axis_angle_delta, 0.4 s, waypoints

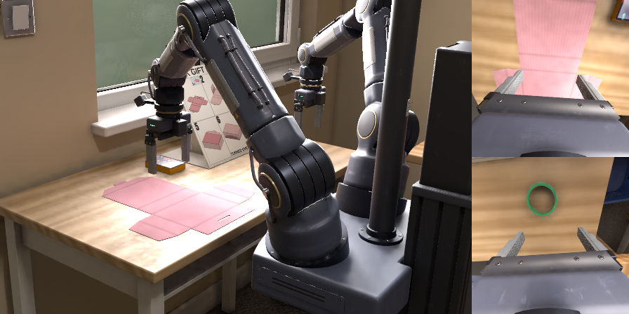R 436 -502 90, -1 0 -100, 0 -100 0, 110. L 514 42 101, 0 0 -100, 0 -100 0, 110. Base. Camera -459 1104 609, 56 -77 -32, -80 -60 3

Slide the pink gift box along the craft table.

right position: 5.4 0.7 -1.8; rotation: -0.66 -0.75 0.06 0.3
left position: 0.3 0.6 -2.8; rotation: -0.78 0.59 0.21 0.1
base: 0.0 0.0 0.0
